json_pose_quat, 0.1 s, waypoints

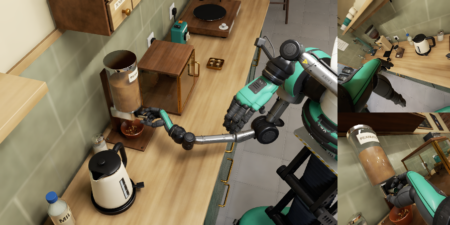R 583 -492 159, 84 -53 -13, -42 -78 47, 10, tips 19 30 125, 20 68 124, 5 43 114, -11 40 109, -21 42 98. L 430 -22 508, 0 0 -100, -100 0 0, 96, tips 15 12 123, 21 -106 124, 4 -106 125, -13 -107 122, -28 -104 102. Camera 877 498 1181, -28 -66 -70, -90 43 -5
{"right": {"position": [0.583, -0.492, 0.159], "rotation": [0.334, 0.751, -0.027, 0.569], "gripper": 0.010, "thumb": [0.019, 0.030, 0.125], "index": [0.020, 0.068, 0.124], "middle": [0.005, 0.043, 0.114], "ring": [-0.011, 0.040, 0.109], "little": [-0.021, 0.042, 0.098]}, "left": {"position": [0.430, -0.022, 0.508], "rotation": [0.000, -0.707, 0.707, 0.001], "gripper": 0.096, "thumb": [0.015, 0.012, 0.123], "index": [0.021, -0.106, 0.124], "middle": [0.004, -0.106, 0.125], "ring": [-0.013, -0.107, 0.122], "little": [-0.028, -0.104, 0.102]}}

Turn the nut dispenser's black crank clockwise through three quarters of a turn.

{"right": {"position": [0.584, -0.491, 0.173], "rotation": [0.264, 0.724, -0.106, 0.628], "gripper": 0.008, "index": [0.024, 0.066, 0.125], "middle": [0.005, 0.040, 0.113]}}
